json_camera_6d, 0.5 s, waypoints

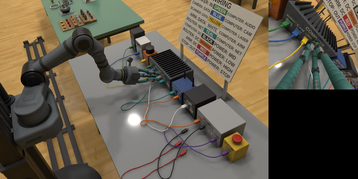R 126 -75 1411, 89 1 46, 27 -81 -51, 21. Base. Camera 963, -12 -73 -67
{"arm": {"position": [0.126, -0.075, 1.411], "rotation": [-0.374, -0.581, 0.722, 0.274, -0.814, -0.513], "gripper": 0.021}, "base": [0.000, 0.000, 0.000]}

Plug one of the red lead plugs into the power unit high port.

{"arm": {"position": [0.125, -0.076, 1.409], "rotation": [-0.374, -0.581, 0.722, 0.274, -0.814, -0.513], "gripper": 0.032}, "base": [0.000, 0.000, 0.000]}
